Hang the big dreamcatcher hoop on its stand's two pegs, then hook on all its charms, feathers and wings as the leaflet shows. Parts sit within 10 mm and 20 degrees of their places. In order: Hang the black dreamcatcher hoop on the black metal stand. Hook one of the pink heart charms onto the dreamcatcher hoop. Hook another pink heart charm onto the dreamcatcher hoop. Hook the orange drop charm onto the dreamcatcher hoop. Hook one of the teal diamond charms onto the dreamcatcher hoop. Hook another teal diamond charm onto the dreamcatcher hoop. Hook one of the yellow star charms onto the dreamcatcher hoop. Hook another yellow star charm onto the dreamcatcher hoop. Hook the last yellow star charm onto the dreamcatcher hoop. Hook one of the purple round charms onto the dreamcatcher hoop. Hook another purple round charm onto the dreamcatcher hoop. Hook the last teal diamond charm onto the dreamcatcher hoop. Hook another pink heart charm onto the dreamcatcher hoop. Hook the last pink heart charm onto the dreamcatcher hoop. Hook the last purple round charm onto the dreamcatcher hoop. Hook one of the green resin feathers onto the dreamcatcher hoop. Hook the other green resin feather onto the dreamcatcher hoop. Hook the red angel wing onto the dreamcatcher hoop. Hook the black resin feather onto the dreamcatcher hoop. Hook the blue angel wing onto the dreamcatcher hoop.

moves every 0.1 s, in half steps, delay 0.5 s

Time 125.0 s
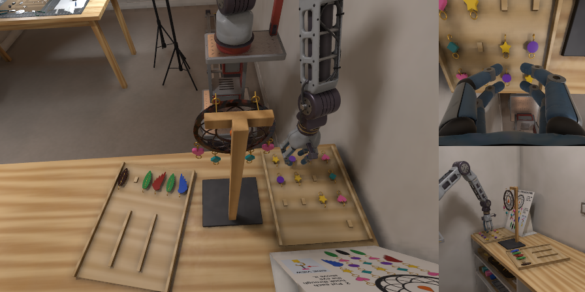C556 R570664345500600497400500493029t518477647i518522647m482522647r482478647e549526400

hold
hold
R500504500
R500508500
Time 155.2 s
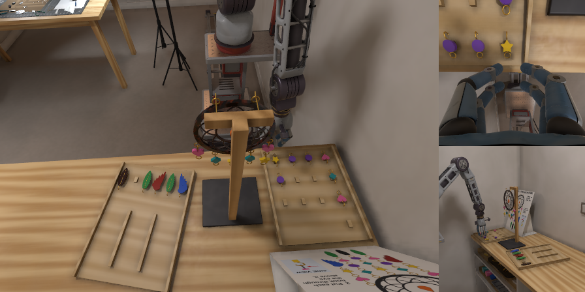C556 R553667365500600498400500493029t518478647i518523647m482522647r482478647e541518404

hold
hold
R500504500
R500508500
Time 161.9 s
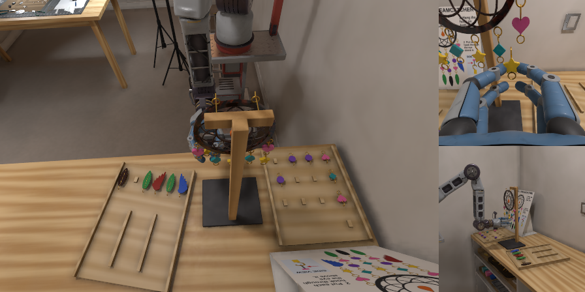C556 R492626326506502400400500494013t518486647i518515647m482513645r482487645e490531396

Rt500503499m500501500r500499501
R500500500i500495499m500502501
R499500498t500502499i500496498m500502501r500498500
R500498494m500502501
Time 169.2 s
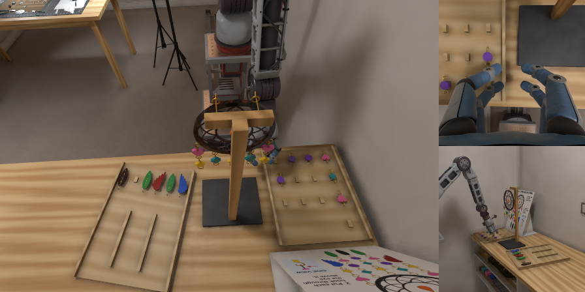C556 R540662346505594466400502491032t518476647i518524647m482524647r482476647e531516404

R538524466522502504500
R531542457513502502500
R517548466
R505540482
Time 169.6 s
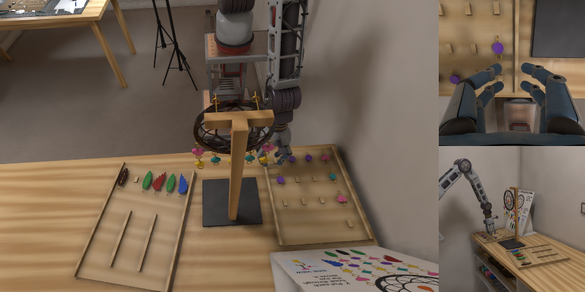C556 R549664346502599489400501492032t518476647i518524647m482524647r482476647e537520401

R498522494
R499510498
hold
hold
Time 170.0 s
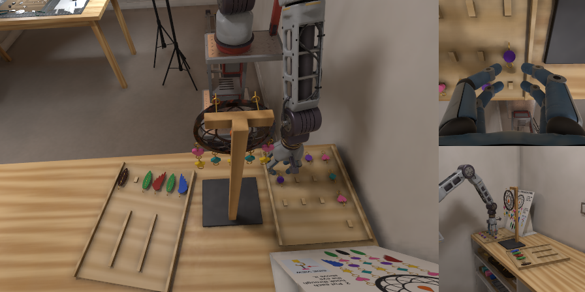C556 R556671339500600500400500494032t518476647i518524647m482524647r482476647e541532393

R500504500
R500508500
R502514499
R502516499
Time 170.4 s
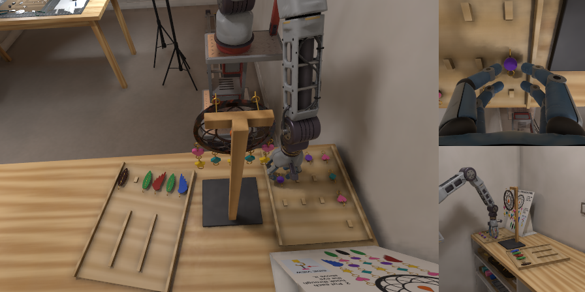C556 R556674338500600500400500494032t518476647i518524647m482524647r482476647e541534392

R502518499
R502516499
R502512499
R502508499
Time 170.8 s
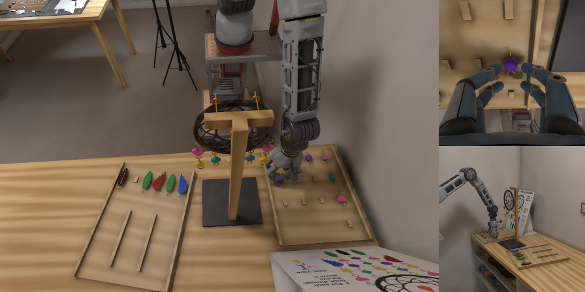C556 R556675338500600500400500494032t518476647i518524647m482524647r482476647e541535391

R500506500
R500504500
hold
hold
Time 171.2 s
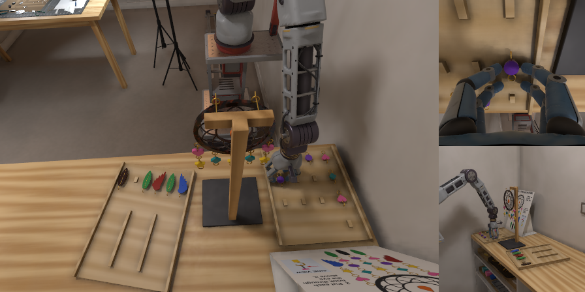C556 R556679338500600500400500494032t518476647i518524647m482524647r482476647e542538390

Rt500504500i500495500m500496500r500504500
Rt500503499i500496499m500497499r500503499
Rt500506498i500492497m500493498r500508498
Rt500503500i500498500m500498500r500502500
Rt500502500i500497500m500498500r500502500
Rt500504499i500494499m500496499r500504499
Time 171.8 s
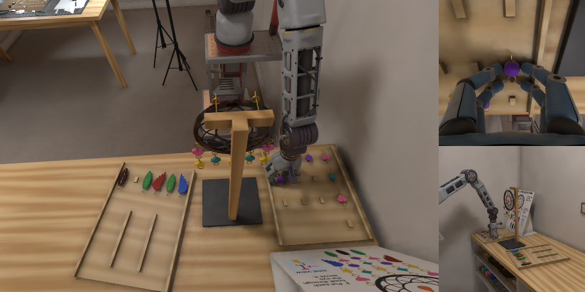C556 R556679338500600500400500494032t518476647i518524647m482524647r482476647e542538390

Ri500492497
Rt500505499i500492498m500495499r500505499
Rt500505499
hold
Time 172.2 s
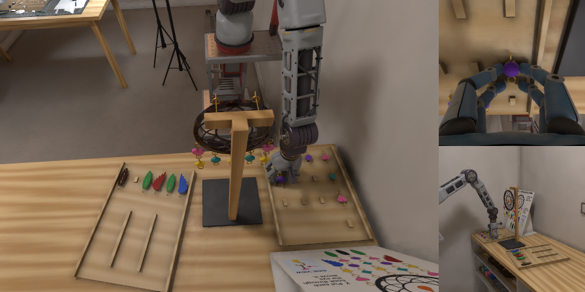C556 R556679338500600500400500494024t518480646i518520646m482519646r482482646e542538390

hold
Rt500503498i500495498m500502500r500498500
Rt500503499i500496499m500503501r500497501
Rt500502499i500497499m500504501r500496501
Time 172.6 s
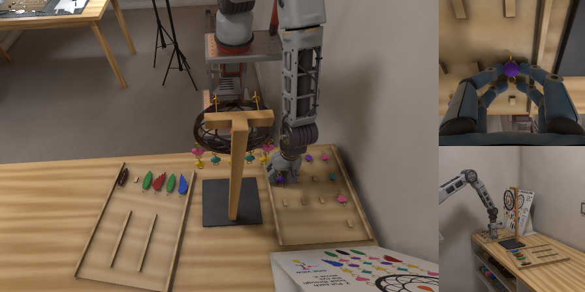C556 R556679338500600500400500494022t518480647i518518646m482514645r482486645e542538390

Rt500504499i500495498m500501500r500499500
R500498500t500505499i500493498m500498499r500502499
R500494500i500492498m500497499r500504499
R500488500
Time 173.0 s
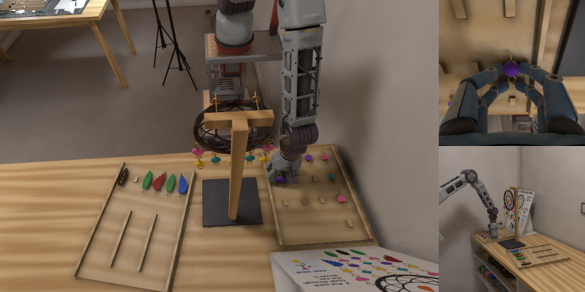C556 R556679338500600500400500494022t518480646i518519647m482514645r482486645e542538390

R502482499i500493498r500501500
R499464502498500499500i500495498m500501500r500499500
R496442507493498498500t500503499i500496499m500502501r500497501
R489438512484496496500i500497499m500503501r500497501
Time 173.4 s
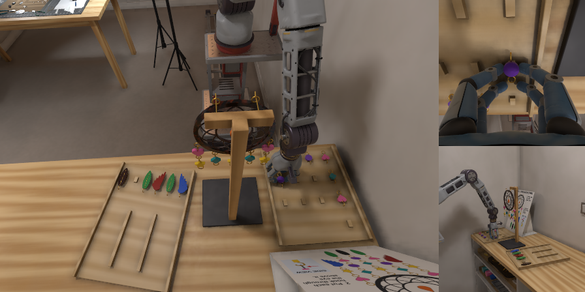C556 R556679338500600500400500494022t518480647i518519647m482515645r482485645e542538390

R483460513475496495500t500502499m500503501r500497501
R477480515473494493500i500497499r500497501
R477490515472494496500
R477490513472494496500t500504499i500495499m500499500r500501500
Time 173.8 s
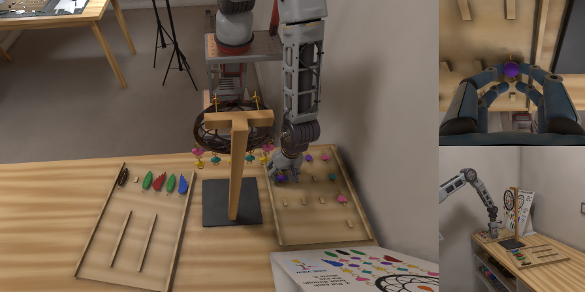C556 R556674338501600498400501493022t518480647i518519647m482514645r482487645e541532393

R479490513470494496500t500505499i500493498m500496499r500504499
R476488511470494496500i500492497
R478484511470496496500
R478480509470496496500t500504499i500494498m500500501r500500499
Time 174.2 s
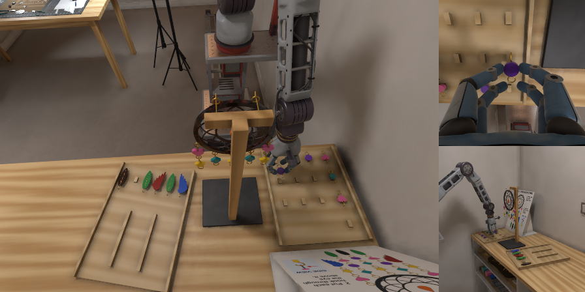C556 R552666341505598482401503489023t518480647i518519647m482517646r482483646e538522399

R479478506468498497500t500504499i500496499m500502501r500498500
R480474502468498497500t500503499m500503501
R479468498466500498500i500497499r500497501
R479464492466500498500t500502499m500502500
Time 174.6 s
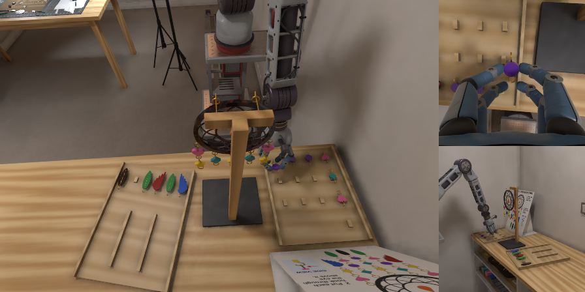C556 R548663343508592462401503485022t518481647i518518647m482514645r482486645e534518402

R480464487466502498500i500497499m500502500r500498501
R477468486468504497500
R474474489467504495500t500504499i500495499m500499500r500501500
R471478492467504495500t500505498i500493498m500496499r500504499
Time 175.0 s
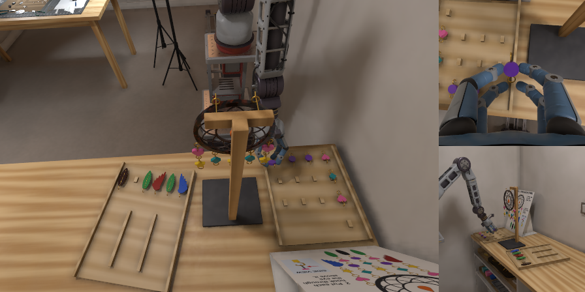C556 R544658343511581442402501483022t518480647i518519647m482516646r482485645e532516404

R471480494468504497500t500506499i500492498m500495499
R471480494468504497500i500493498m500497499
R472476490465504496500t500504499i500494498m500499500r500500499
R473472487465506496500t500503499i500495499m500502501r500498501
